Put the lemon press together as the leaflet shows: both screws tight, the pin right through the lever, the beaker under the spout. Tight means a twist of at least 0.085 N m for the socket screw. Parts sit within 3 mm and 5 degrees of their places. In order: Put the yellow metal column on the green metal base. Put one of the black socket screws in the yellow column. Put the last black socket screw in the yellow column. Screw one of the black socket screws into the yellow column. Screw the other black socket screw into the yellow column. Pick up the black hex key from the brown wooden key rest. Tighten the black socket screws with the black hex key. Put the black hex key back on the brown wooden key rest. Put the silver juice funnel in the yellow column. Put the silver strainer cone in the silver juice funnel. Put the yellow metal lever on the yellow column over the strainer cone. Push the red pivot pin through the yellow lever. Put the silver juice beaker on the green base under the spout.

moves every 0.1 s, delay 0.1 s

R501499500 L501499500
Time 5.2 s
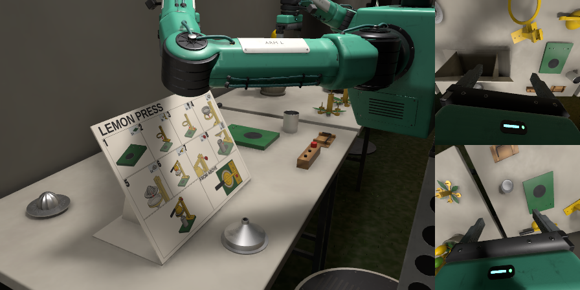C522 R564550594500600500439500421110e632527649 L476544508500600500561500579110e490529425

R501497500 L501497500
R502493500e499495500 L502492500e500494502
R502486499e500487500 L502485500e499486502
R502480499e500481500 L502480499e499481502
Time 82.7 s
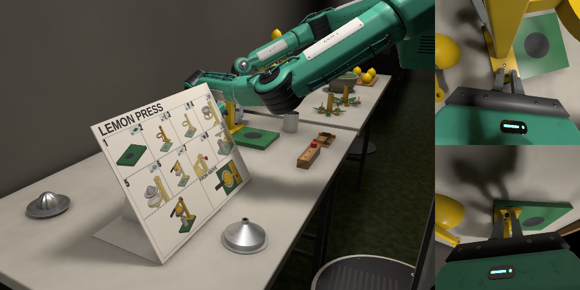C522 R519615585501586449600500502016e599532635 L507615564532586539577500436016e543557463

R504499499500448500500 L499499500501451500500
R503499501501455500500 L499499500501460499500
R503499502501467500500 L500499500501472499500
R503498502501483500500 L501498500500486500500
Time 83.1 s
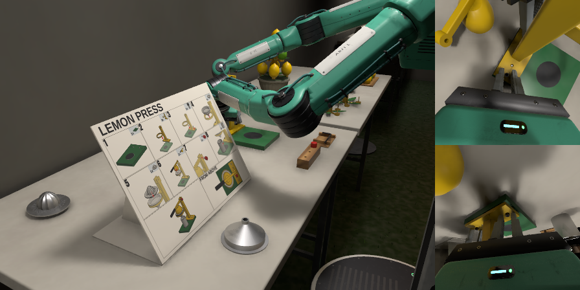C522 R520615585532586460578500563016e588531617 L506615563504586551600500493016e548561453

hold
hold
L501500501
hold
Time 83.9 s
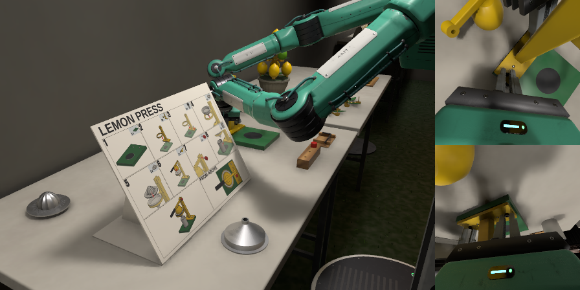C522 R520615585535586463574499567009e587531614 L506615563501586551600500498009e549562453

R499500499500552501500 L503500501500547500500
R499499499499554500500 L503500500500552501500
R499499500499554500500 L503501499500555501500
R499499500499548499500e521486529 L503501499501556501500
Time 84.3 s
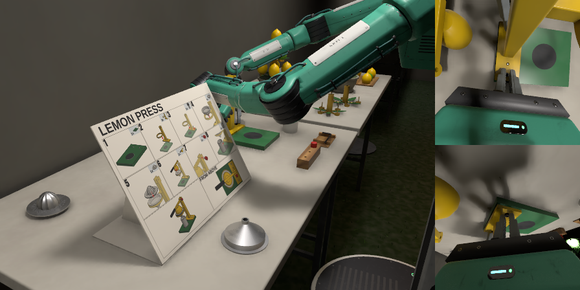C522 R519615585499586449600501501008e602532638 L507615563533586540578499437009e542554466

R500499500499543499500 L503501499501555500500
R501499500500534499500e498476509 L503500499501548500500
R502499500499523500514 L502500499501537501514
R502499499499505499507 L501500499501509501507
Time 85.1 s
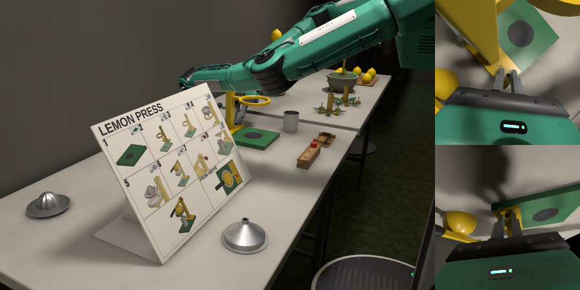C522 R518615585475586456587501451016e607525647 L507615563549586514527500404016e539547485

R504499499500450500500 L500499501501444500500
R504499499500446500500 L498499500501444500500
R504500498500445500500 L499499500501447499500
R503499499500450500500 L499499501501456499500
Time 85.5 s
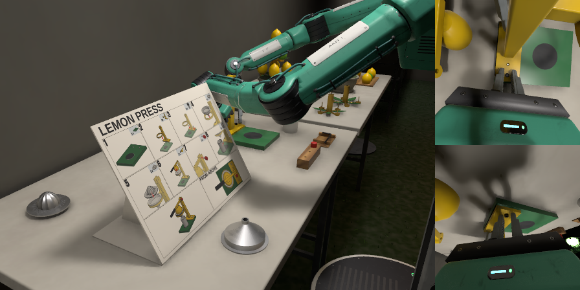C522 R520615585511586450598500521016e598531634 L506615563523586545589500454016e544557460

R503499500501459500484 L500499501501466500500
R502499501502487500500 L501499501501480500500
R500499501501518501500
R499499501501540501500 L502499502500499500500
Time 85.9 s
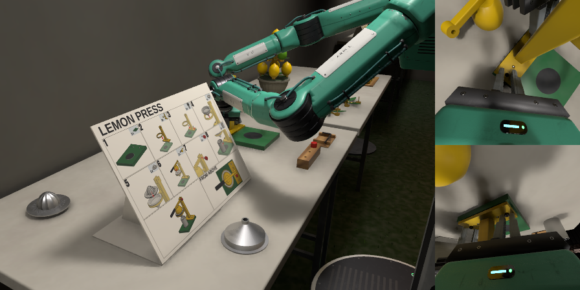C522 R520615585535586462574499567009e587531615 L506615563498586552600500504016e549562452

R499499501501551501500
R499499500500555500500
R499499501500554500500
R500499501500549499500
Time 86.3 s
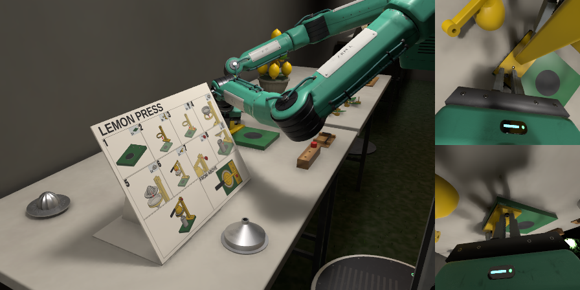C522 R519615584501586449600501503009e601531638 L506615564497586552600500506016e549562452

R500499501500543499500 L500499499
R501499501499534499500
R502499501499526500514
R503499500499510499507
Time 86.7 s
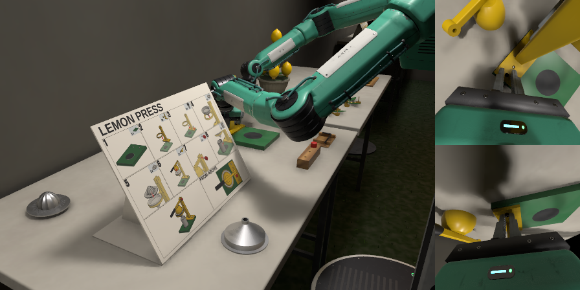C522 R518615585469586459582501442009e608525648 L506615564497586552600500505016e549562452

R504499499500491499500
R502499499500476500500
R502499498500467500500
R503499498501461499500
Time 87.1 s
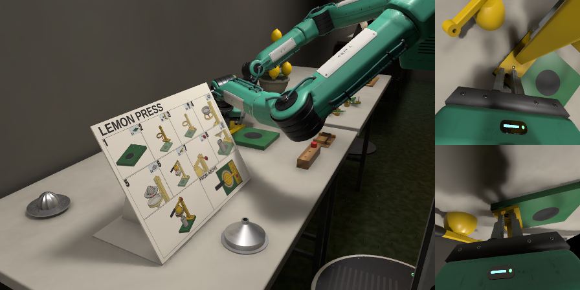C522 R518615585473586456586501448016e608526648 L506615564497586552600500505016e549562452

R503500499501454500500
R502500500500450500500
R503500500500446500500
R504499500500448500500
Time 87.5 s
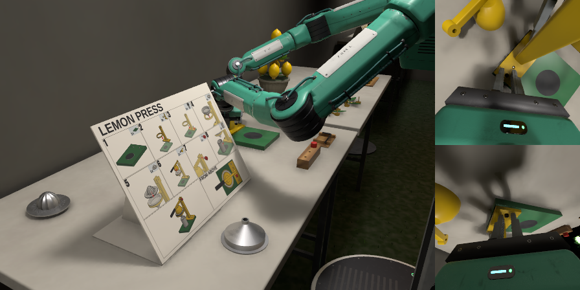C522 R519615585507586449599500513016e599531635 L506615564497586552600500505016e549562452

R504499499501454500500
R503499500501475500484
R502499500501506500500
R501499501501532501500
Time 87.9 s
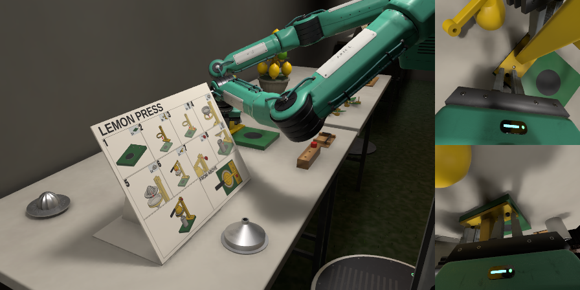C522 R520615585536585462573500568012e587531614 L505615563497586552600500505016e549562452

R499499501501547501500
R499499501501554501500
R499499502501556500500
R500499502500552500500
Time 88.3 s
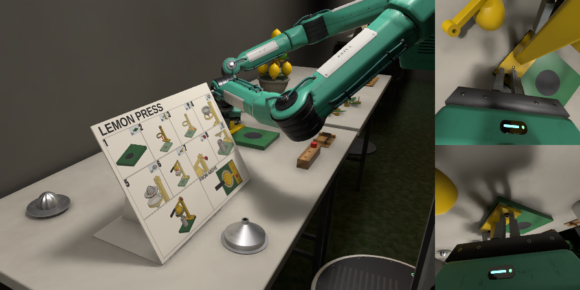C522 R519615584505586449599501512009e599532636 L506615564497586552600500505016e549562452

R500499502500547500500
R501499501499538499500e503477513
R502499501499529499500
R502499500499519499500
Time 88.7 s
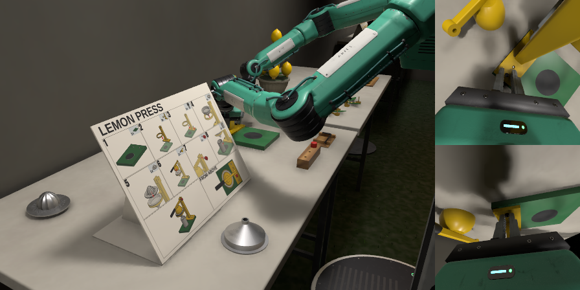C522 R518615585471586458583502445009e607525648 L506615564497586552600500505016e549562452

R503499500499509499500
hold
hold
hold
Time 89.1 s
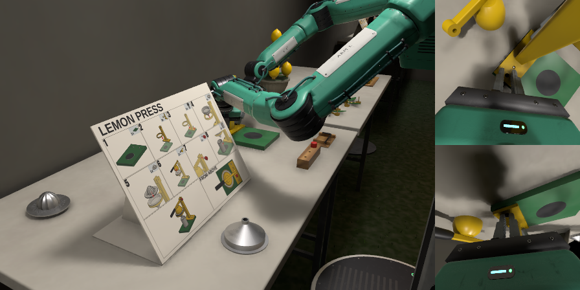C522 R518615585464586463572500431008e606520648 L506615564497586552600500505016e549562452

hold
R502499499
hold
hold
hold
R501499499
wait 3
R501499499500500500515
R501499499500500500512
hold
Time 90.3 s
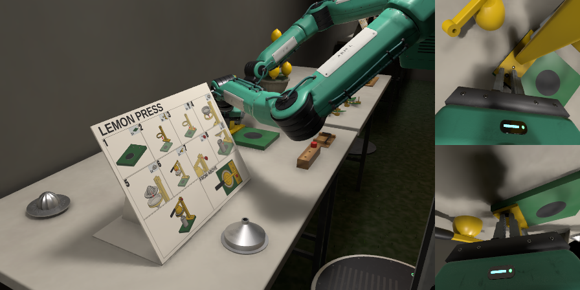C522 R518615585465586463572500431014e606520648 L506615564497586552600500505016e549562452

hold
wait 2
R501497500
R502489500
R503478499501500501500
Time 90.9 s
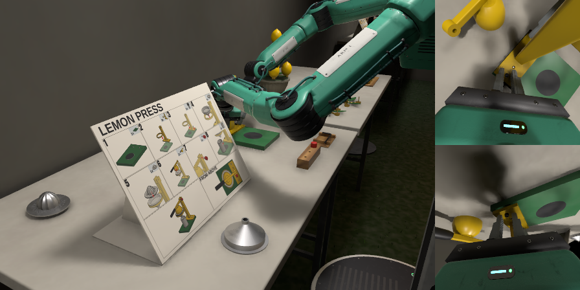C522 R518615585465586463572500431020e606520648 L506615564497586552600500505016e549562452

R504464499
R505453498500500500505
R509444498500499499500
R514442498501497499497e509465513
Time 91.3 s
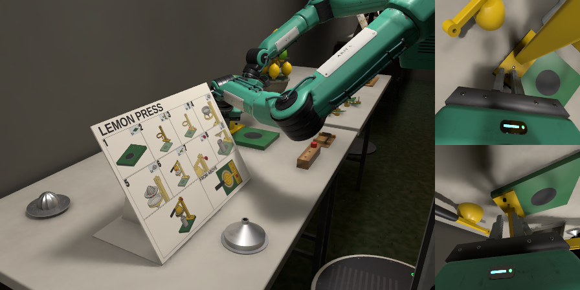C522 R519600585464586464572501431025e608511653 L506615564497586552600500505016e549562452

R522443499504491499500e512465513
R530447498506484497500e512467512
R537456498509475496500
R541469498511468496500
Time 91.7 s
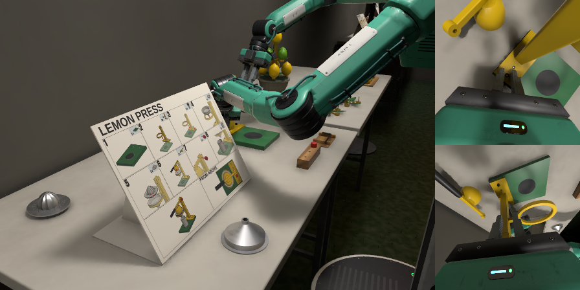C522 R528576585470588464581503441022e613495659 L506615564497586552600500505016e549561452

R540480497510465497500
R540487496509463497500
R539493494508463498500
R539497493507463499500
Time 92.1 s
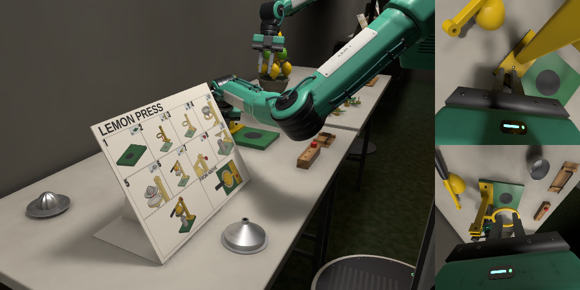C522 R545566584491595469599505488022e617488661 L506615564497586552600500505016e549562452

R538501492506462500500
R537504492504462501500e498497498
R535507490503463501500e496500498
R534509488503463501500e493504496
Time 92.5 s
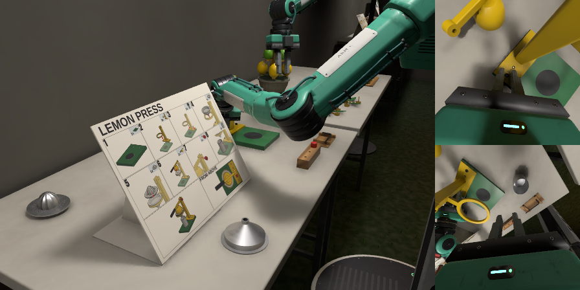C522 R563567581507597478586505551022e617486661 L506615564497586552600500505016e549562452

R534512487501464502500e493507495
R533514486500464503500e493509495
R531514486500463503500e490507493
R528515485500464503500e488508492
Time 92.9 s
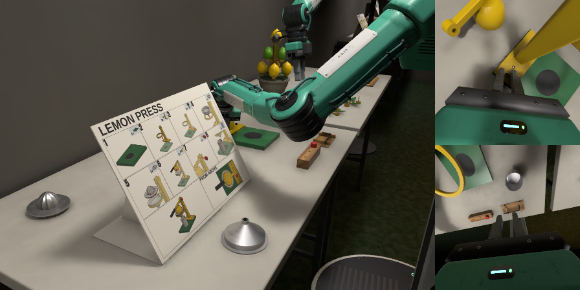C522 R576571576513598485551506586022e615488659 L506615564497586552600500505016e549562452

R526516484499463504500e488510492
R524518485499463505500e487511490
R522520485499464505500e485510488
R520520485499464505500e484510487
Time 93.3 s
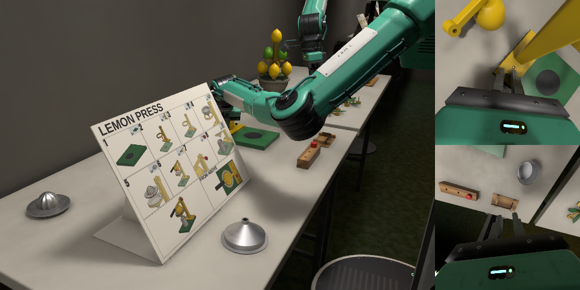C522 R588580569513599493490508599022e607493654 L506615564497586552600500505016e549562452

R517520485499464505500e484511486 Le500499502
R516523485499463506500e483512483
R514526486500464506500e482513482
R512530486500466506500e482516480
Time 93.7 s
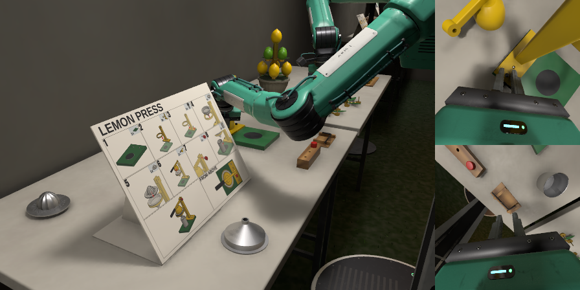C522 R595589563508600497443507582022e602497649 L506615564497586552600500505016e549562452

R510535488501472506500e484521481
R508538490501479505500e487525481
R506534494501488503500e492522487
R502524498500496501500
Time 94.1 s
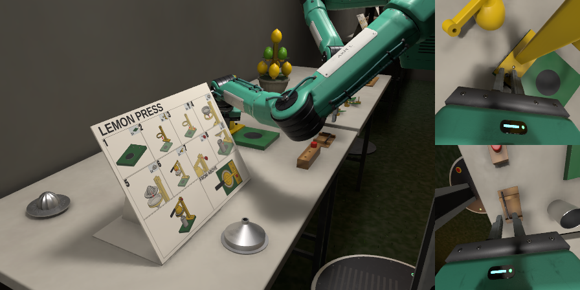C522 R599605558500600501413500550022e594506639 L506615564497586552600500505016e549562452

R501513499
hold
hold
hold
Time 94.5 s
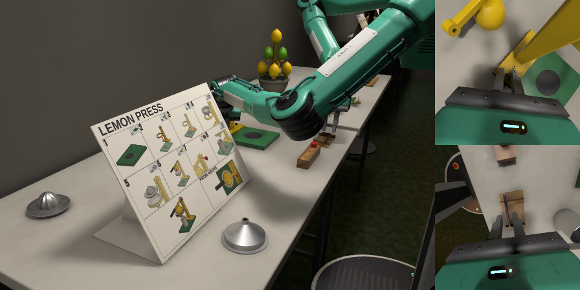C522 R599611557500600501411499547022e594511637 L506615564497586552600500505016e549562452

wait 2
R500499501
hold
R500500501
hold
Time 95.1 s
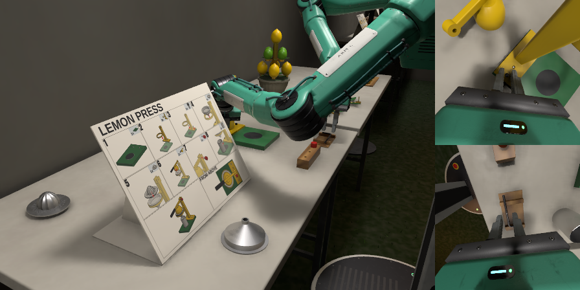C522 R599611557500600500412499547022e594511637 L506615564497586552600500505016e549562452

hold
hold
R501504497500501500500
R500509495500503500500
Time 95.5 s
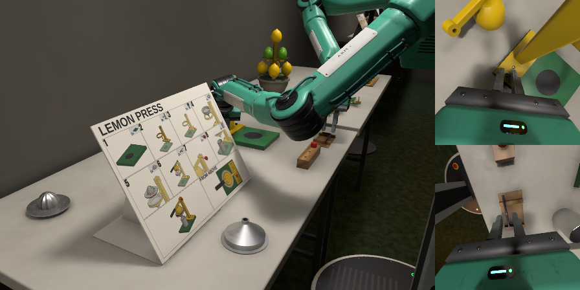C522 R599612557500600500412499547022e594511638 L506615564497586552600500505016e549562452

R500513495
R501515497499501500500
R501514499
R501510500
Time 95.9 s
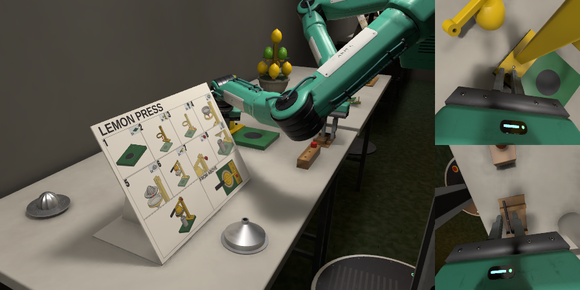C522 R599618556500600500413500550022e594516636 L506615564497586552600500505016e549562452

hold
hold
R501499499500500500478
hold
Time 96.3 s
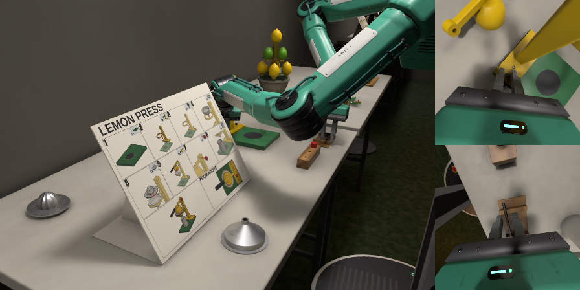C522 R598620556500600500413500550022e594518636 L506615564497586552600500505016e549562452

R501500500
hold
R501500500
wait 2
R500489500 L501489499
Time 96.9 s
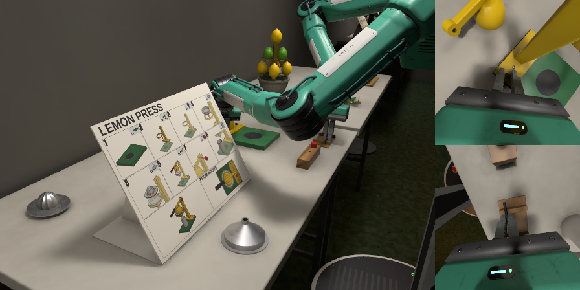C522 R598620556500600500413500550005e594518636 L506615564497586552600500505016e549562452

R499479500499502501500e499484504 L501477499
R492475501496510503500 L499462497499502500500
R485474501493518505500 L497452494497505501514
R479475504489526506500 L491444490495509502500
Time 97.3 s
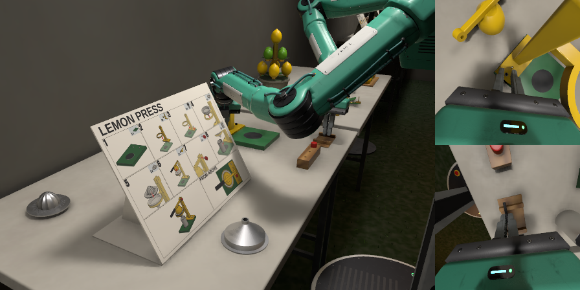C522 R597612556498600497417500555005e595514639 L505606563498586551600500504016e547559450

R476476505485532506500 L488442487493513503500
R473476506483534506500e539506535 L484441483492517503500
R472476506482533505500e537506529 L483444480490520504500
R470476507481533504500e538509526 L481443478489523505500
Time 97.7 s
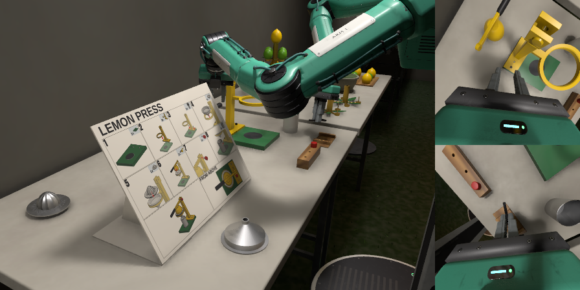C522 R586602558485597481449509585005e609515653 L500581557503590543599504486030e537546450

R469476507480533502500e536510522 L481443477489524504500
R467475507478531501500e533510517 L483443478490523504500
R464473508477531500500e529509514 L484441477492521504500
R463472509476530499500e525510510 L487442477494518503500
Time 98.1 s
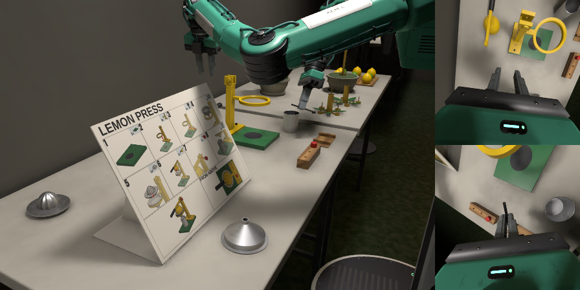C522 R569589561466586462500541591005e627519664 L491553546509597524585505448030e527523453

R461470509475528498500e521511507 L489441477496515502500e490458500
R458468510473527498500e517510505 L494441481500509502500e492453492
R458468511472526497500e512511502 L502445487504503501500e496459487
R456467512471525496500e508512500 L512452497509495500500e499476486
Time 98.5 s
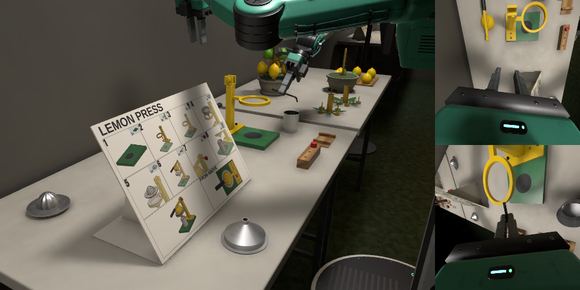C522 R554578565452572450533567566005e634523666 L487531538510598519575505434030e524509451

R457467512470523496500e504513497 L520462508513486498500
R456467513468522495500e501513495 L526473519518478497500
R455467514467520495500e497514493 L530483527521472497500
R457468513467517495500e493513492 L527493530521470497500e506528491
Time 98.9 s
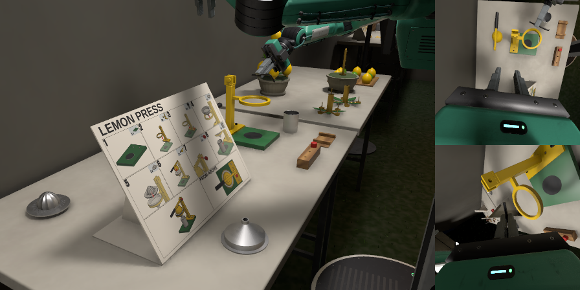C522 R534564570437551441555583513005e637528665 L494514541505592539586516451030e525504443

R457468513466515495500e489511491 L523500532521469497500
R460470512466513496500e487509490 L520508537520470497500
R463471511467511496500e488516487 L518514539519473498500
R467473510470508497500 L511520539514479499500
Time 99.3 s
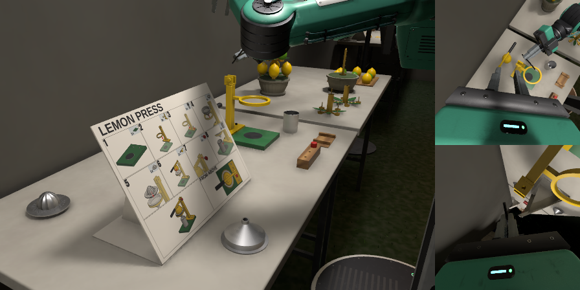C522 R514550576426525437559570459005e633533662 L504514556484576563598520501030e527515441

R470475508473505498500 L504524536510486499500
R477480507479502499500 L498522528505493499500
R484486505487501499500 L495517517
R493492501494501500500 L497508507
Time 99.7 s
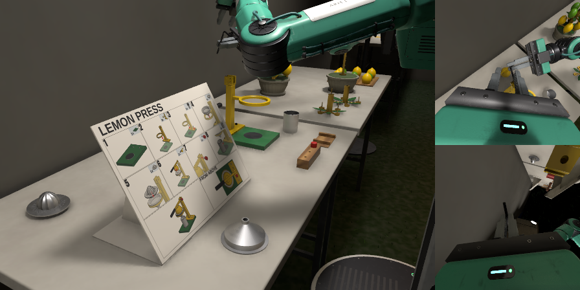C522 R501540580422504437557545431005e629547652 L506523571470566568595516526030e528525449

R499496499 L500502501
hold
hold
hold
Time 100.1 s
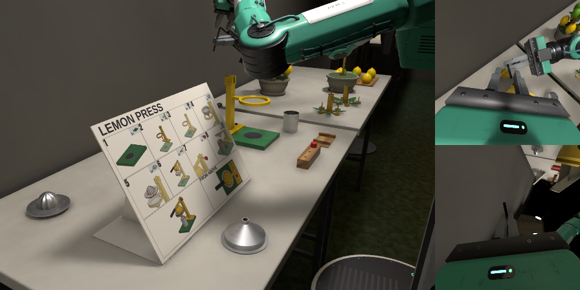C522 R498538581422501438557541429005e628549649 L504525573470566569595516526030e528526451

R501499499
hold
L502499500
hold
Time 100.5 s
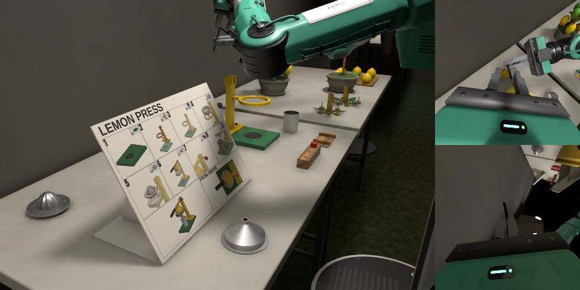C522 R498538581422501438557541429005e628549649 L504526573470566569595516526030e528526451

hold
hold
L498503505501499501500
L495507511
L494510514501499501500
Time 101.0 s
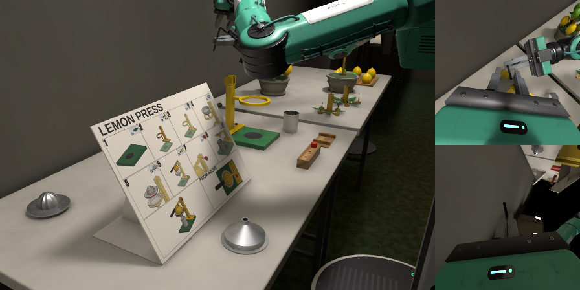C522 R498538581422501438557541429005e628549649 L504526574469566569595517526030e528527451

L494510514
L497509511
L499507508
L500503504
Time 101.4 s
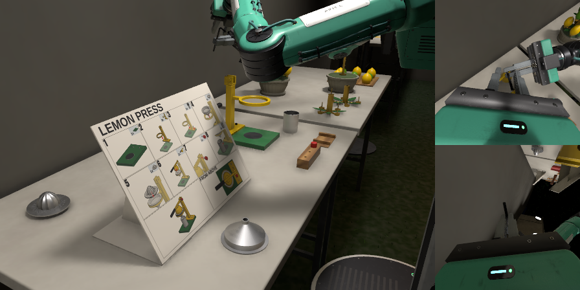C522 R498538581422501438557541429005e628549649 L501531580468565569595517527030e529529456

hold
hold
L502499499500500500470
hold
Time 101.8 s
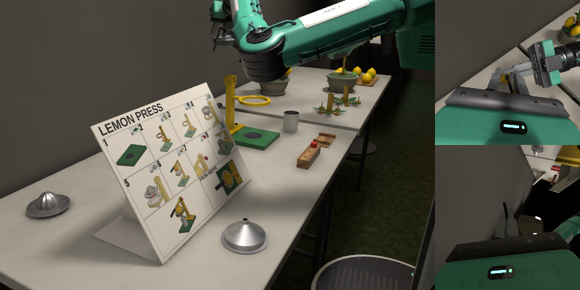C522 R498538581422501438557541429005e628549649 L501532581468565569595517527030e529529457

hold
hold
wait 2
R501498499500500500522 L501499499
hold
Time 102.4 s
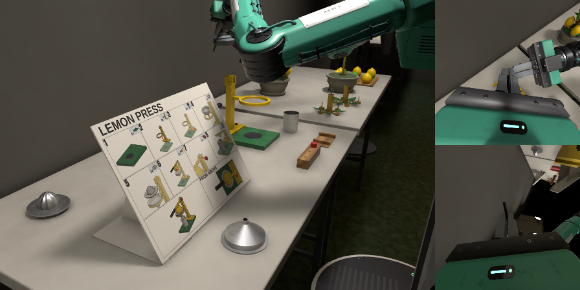C522 R498538581422501438557541429004e628549650 L501532581468565569595517527005e529529457

hold
hold
R506499502
R514498508
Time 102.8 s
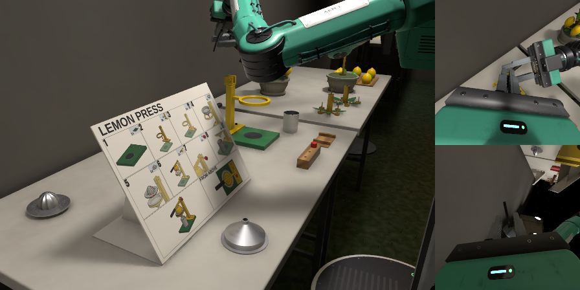C522 R499538581422501438557541429026e628548650 L501532581468565569595517527005e529529457

R521498514 L501503496499500499500
R526498518 L499512490498498498500
R531499524 L498526482496495495500
R537500532 L497540474494493492500
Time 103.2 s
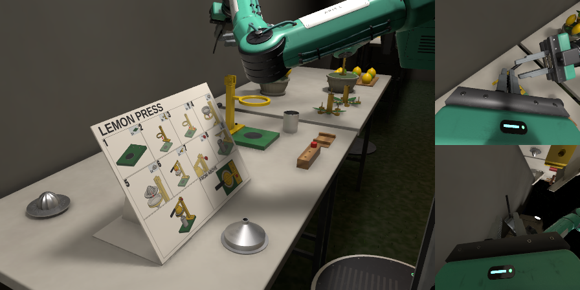C522 R506538587422501438557541429026e636548654 L500535579469567568595516528005e529530456

R541500539 L497551471493492490500
R543500544 L499560473492491490500
R543499547e548506505 L502563478491490490500
R542498549 L506563484491489490500
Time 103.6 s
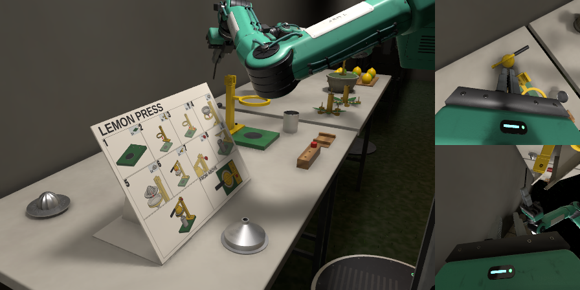C522 R523539604422502438557541429026e656550660 L499557568471577557592506538005e533537448

R542498551 L510562490491488490500
R543497550 L513557498491489491500e507517517
R542498548 L512547502492491494500
R540499546 L507533502496495497500
